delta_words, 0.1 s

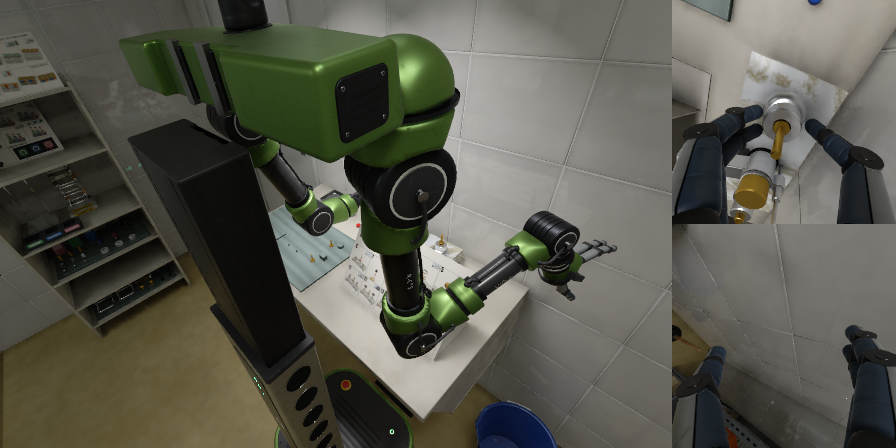R 537 644 543, 82 50 26, 43 -86 28, 126, tips 0 -75 146, 12 74 147, -12 74 147. L 154 833 1052, -5 100 -7, 53 9 85, 46, tips 0 32 146, 12 -31 147, -12 -31 147. Base. Camera 939, -7 61 79, 99 12 0

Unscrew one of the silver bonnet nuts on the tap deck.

R right 0 tipaway 0t500500500i500500500m500500500 L right 0 close 1t500497500i500502500m500502500 B500500500
